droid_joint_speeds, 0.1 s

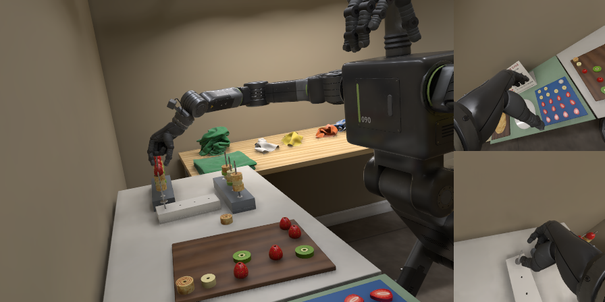R joints 88 65 -84 90 -124 61 -93, 596 -415 194, 31 27 -91, 70 -72 3, 21, tips 15 22 124, 15 72 125, 6 44 74, -10 40 66, -22 39 60. L joints 118 62 -56 104 91 -115 40, 362 327 484, 0 0 -100, -100 1 0, 96, tips 15 12 123, 21 -106 124, 4 -106 125, -13 -107 122, -28 -104 102. Torso joints 336. Base. Camera 785 761 480, -33 -91 -23, -92 37 -13

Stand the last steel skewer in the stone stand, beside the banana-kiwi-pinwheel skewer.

[-0.29, -0.12, -0.07, -0.10, -0.25, -0.27, 0.24, 0.78, 0.000, 0.000, 0.000, 0.000, 0.000, 0.000, 0.000, 0.000, 0.000, 0.000, 0.000, 0.000, 0.000, 0.000, 0.000, 0.00, 0.00, 0.00, 0.00, 0.00, 0.00, 0.00, 0.00, 0.000, 0.000, 0.000, 0.000, 0.000, 0.000, 0.000, 0.000, 0.000, 0.000, 0.000, 0.000, 0.000, 0.000, 0.000, 0.000, 0.000, 0.000, 0.00]
